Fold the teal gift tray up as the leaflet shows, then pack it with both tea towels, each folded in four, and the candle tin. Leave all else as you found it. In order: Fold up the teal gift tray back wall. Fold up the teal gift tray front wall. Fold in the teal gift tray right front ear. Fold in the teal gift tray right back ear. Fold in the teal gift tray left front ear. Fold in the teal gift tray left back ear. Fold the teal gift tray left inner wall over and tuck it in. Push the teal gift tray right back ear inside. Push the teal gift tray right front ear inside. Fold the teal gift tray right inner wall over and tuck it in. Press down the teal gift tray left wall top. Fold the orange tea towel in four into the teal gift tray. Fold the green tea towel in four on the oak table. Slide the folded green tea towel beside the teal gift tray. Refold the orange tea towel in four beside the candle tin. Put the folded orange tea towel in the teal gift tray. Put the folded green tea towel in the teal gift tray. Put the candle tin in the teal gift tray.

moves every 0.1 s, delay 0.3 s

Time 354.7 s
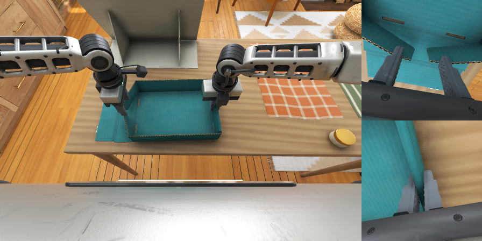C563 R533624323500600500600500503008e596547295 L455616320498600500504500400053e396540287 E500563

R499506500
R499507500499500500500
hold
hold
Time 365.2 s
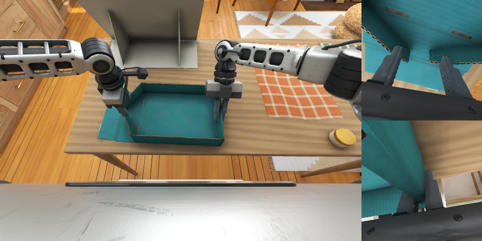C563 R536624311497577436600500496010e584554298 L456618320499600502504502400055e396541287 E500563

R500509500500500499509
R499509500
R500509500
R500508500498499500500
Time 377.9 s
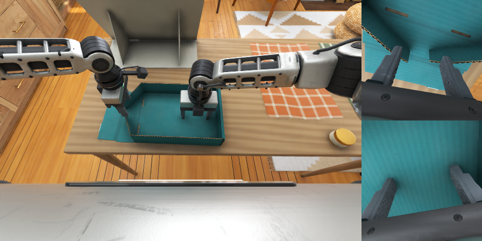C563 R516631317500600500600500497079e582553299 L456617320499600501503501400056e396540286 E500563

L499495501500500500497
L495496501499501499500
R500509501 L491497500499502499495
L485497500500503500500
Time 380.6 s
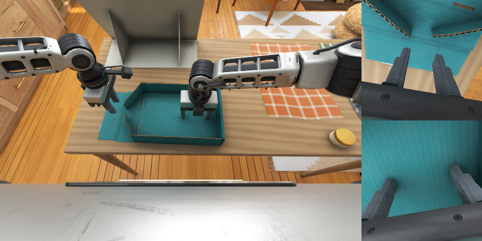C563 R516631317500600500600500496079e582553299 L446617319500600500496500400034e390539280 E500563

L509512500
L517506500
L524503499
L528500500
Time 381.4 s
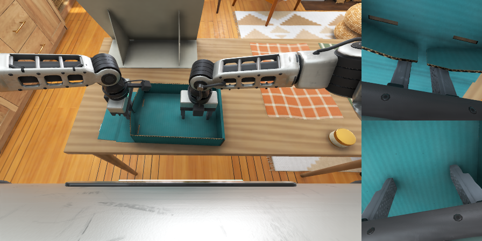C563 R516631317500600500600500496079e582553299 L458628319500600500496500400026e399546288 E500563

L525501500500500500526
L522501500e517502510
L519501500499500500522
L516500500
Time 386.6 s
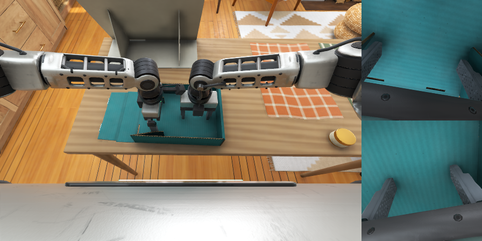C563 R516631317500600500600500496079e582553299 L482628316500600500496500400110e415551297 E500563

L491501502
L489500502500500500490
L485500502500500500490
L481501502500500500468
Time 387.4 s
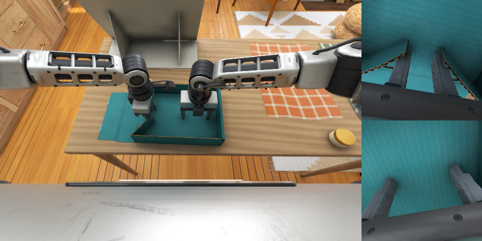C563 R516631317500600500600500496079e582553299 L473628319500600500496500400028e411549295 E500563

L471500502
L472501502
L471500502
L472498502
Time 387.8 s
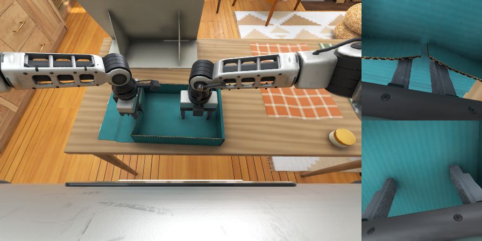C563 R516631317500600500600500496079e582553299 L462628319500600499496499400025e403547290 E500563

L482498502
hold
hold
hold
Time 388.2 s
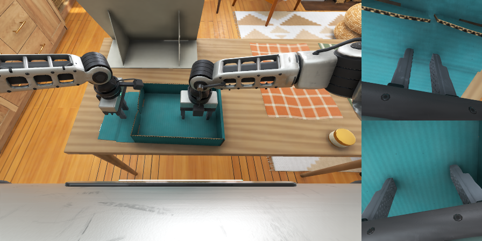C563 R516631317500600500600500496079e582553299 L450627319500600499496499400025e395545284 E500563

L499501501500497500503
L498501501500492500507e499498500
L497501500500487500500
L497500500499484500505
L496500500499482500500
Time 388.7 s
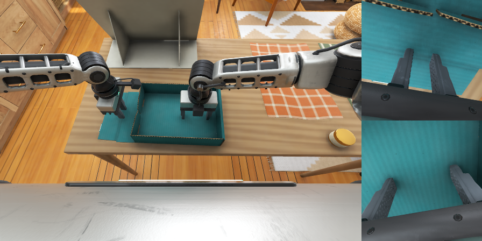C563 R516631317500600500600500496079e582553299 L449627320500600499498499400027e394544283 E500563

L496501501499482499505
L496501501499482499500
L497500501499482500504
L497500501500482500500
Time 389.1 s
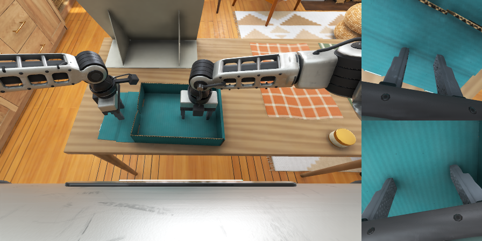C563 R516631317500600500600500496079e582553299 L448627319500600499520499402037e393544282 E500563

L496501501500482499505
L496501501499482499500
L496500501499482500505e499499499
L497500500499483500500e498497499
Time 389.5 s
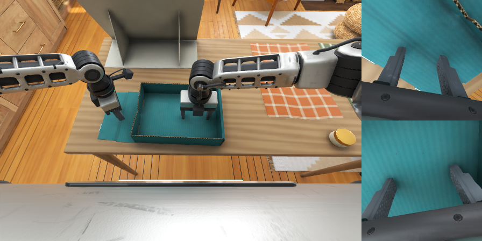C563 R516631317500600500600500497079e582553299 L446627319501600499546498411046e392545280 E500563

L497500501499483499504
L496501501499482499500
L496501501500482500505
L496500500500482500500
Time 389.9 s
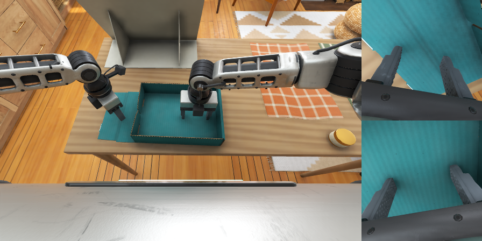C563 R516631317500600500600500497079e582553299 L445627319503600498568497427056e391544279 E500563

L496500500499482499505
L496500501499483499500
L496500502499483500505
L496501501499482500500
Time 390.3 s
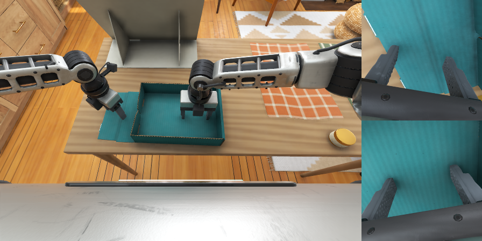C563 R516631317500600500600500496079e582553299 L443627319504600499585496448065e390545277 E500563

L496501501499482499504
L497501501500483499500
L497502501500484500500
L498507501499489500500
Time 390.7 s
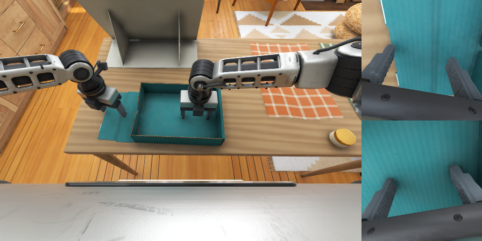C563 R516631317500600500600500497079e582553299 L441627319505600498596495473075e388545276 E500563

L499511501
L500508500
hold
L500501501
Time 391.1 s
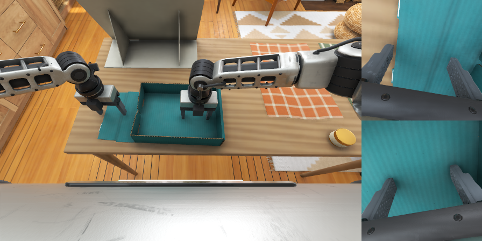C563 R516631317500600500600500497079e582553299 L440628320506600499600494495079e388546275 E500563

hold
R500509501
R500511501
R500513501
R500514501
R501515501
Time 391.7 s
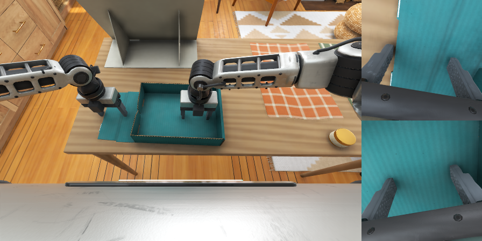C563 R516631317500600500600500497079e582553299 L440630319506600499600494496079e388547275 E500563

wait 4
L500502502
L500503502
hold
L500503501
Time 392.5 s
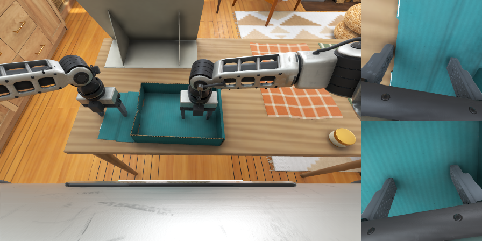C563 R516631317500600500600500497079e582553300 L440630320506600499600494495079e388547275 E500563

hold
L499503501
L499503501
L500501501
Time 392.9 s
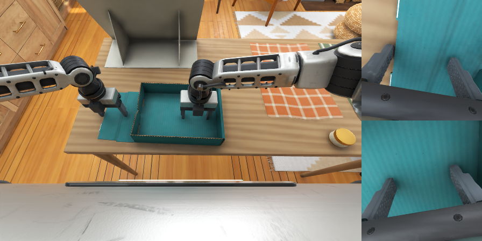C563 R516631317500600500600500497079e582553300 L440631320506600499600494495079e389547275 E500563

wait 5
L500501502500500500497
hold
L500502501500500500497
hold
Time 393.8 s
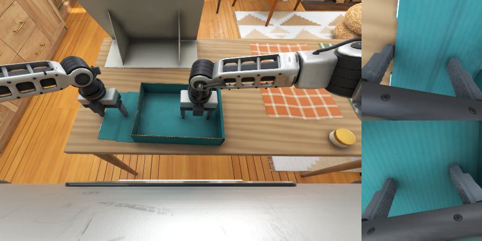C563 R516631317500600500600500497079e582553300 L440631320506600499600494495079e389547275 E500563

L500501501499500500497
hold
L502501501500500499497
hold
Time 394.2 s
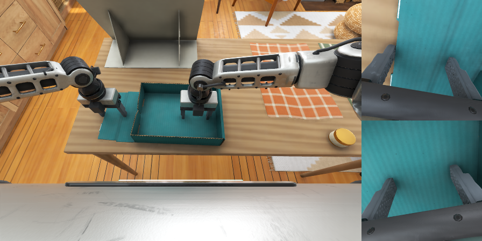C563 R516631317500600500600500497079e582553300 L440631320505600500600495496071e389548275 E500563

L503501501500500499497
hold
L504501500499500499497
hold
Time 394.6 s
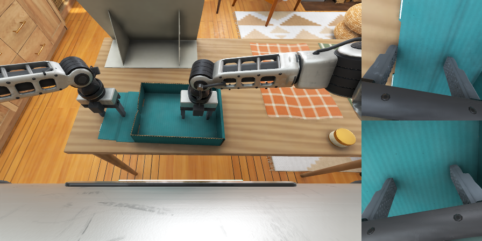C563 R516631317500600500600500497079e582553300 L439631320505600500600495496067e388547275 E500563

L505501500499500499497
hold
L505501500500500498497
hold
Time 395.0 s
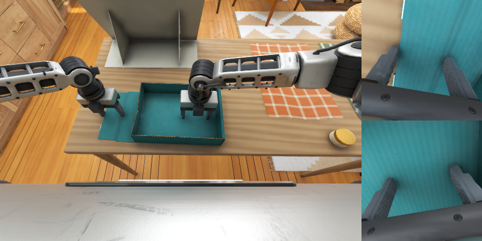C563 R516631317500600500600500497079e582553300 L439631320505600500600495496063e389547275 E500563

L506501500499501498497
hold
L507501500499500498497
hold
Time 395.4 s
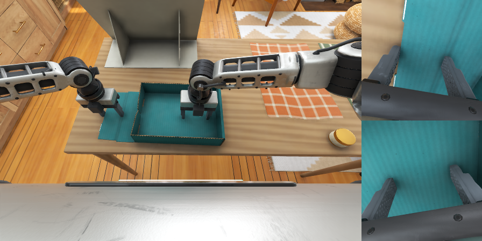C563 R516631317500600500600500497079e582553300 L438631320504600500600496496060e388547275 E500563

L508501500499500498497
hold
hold
hold
hold
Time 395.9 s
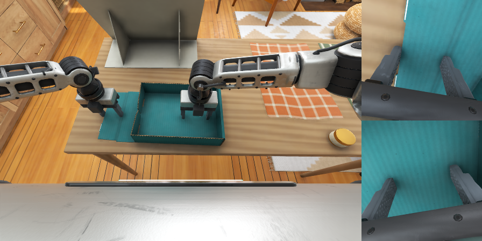C563 R516631317500600500600500497079e583553300 L438631320504600500600496496057e389547275 E500563

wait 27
L509501500
L510500500
hold
L510499500
hold
L510498500
L510496500
L510496500
L510496500
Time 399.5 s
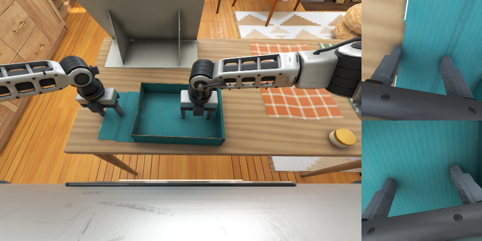C563 R517631317500600500600500497079e583553300 L438631320503600499600497496057e389547275 E500563

L511496500
L511495500
L511495500
L511496500
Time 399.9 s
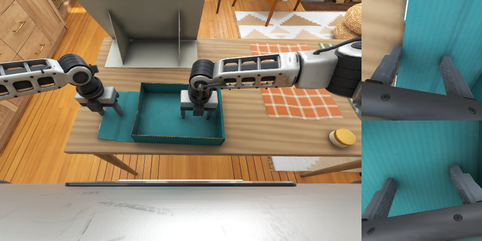C563 R517631317500600500600500497079e583553300 L438629320503600499600497496057e388547275 E500563

L511496500
L511496500
L512496500
L512496500
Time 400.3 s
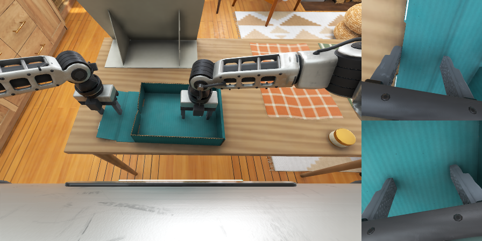C563 R517631317500600500600500497079e583553300 L439627320503600499600497496057e388546275 E500563

L512496500
L512496500
L513496500
L513497500
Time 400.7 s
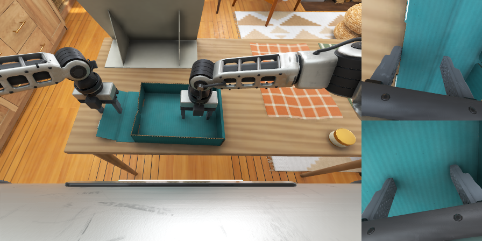C563 R516631317500600500600500497079e583553300 L440624320503600499600497497058e388545275 E500563

L513497500
L513498500
L512498500
L508498501500500498497
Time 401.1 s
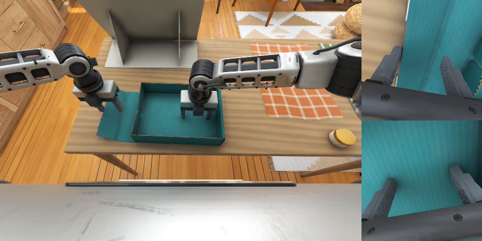C563 R516631317500600500600500497079e582553300 L441622320503600499600497497057e388545276 E500563

L503498502
L501499502
L500500502500500499497
hold
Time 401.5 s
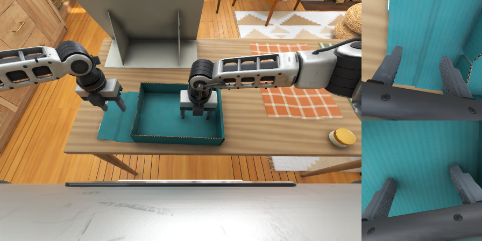C563 R516631317500600500600500497079e582553300 L445620319505600499600495496055e388545276 E500563

L500502501499500500497
L500502501
L500502501500500500497
hold
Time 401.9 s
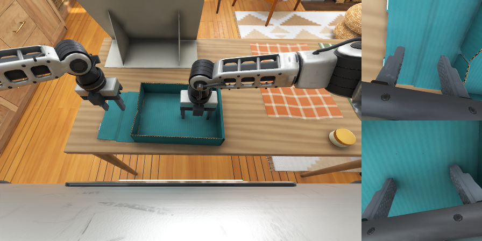C563 R516631317500600500600500497079e582553300 L445619320506600500600494496049e388544276 E500563

L500501501500500500497
hold
L499501502499500500497
hold
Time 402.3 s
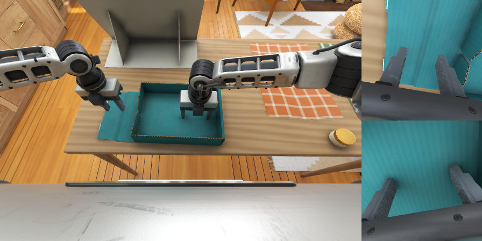C563 R516631317500600500600500497079e582553300 L445619319506600500600494496043e388545276 E500563

L500501502500500500497
hold
L500501501500500500497
hold
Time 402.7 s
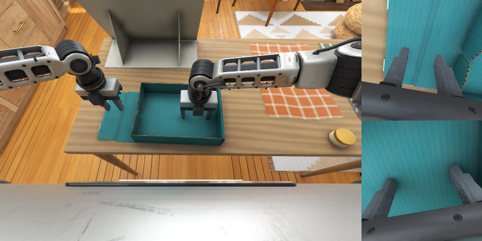C563 R516631317500600500600500497079e582553300 L445619319506600499600494496037e388545276 E500563

L500502501499500500497
hold
L500501502500500500497
hold
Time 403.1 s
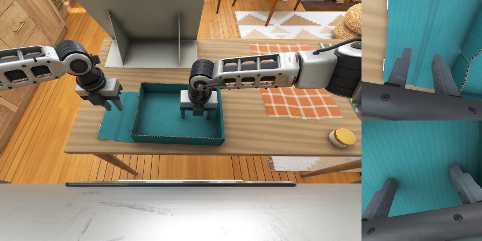C563 R516631317500600500600500497079e582553300 L445619319506600500600494496031e388544276 E500563

L500501501500500500497
hold
L500501501499500500497
hold
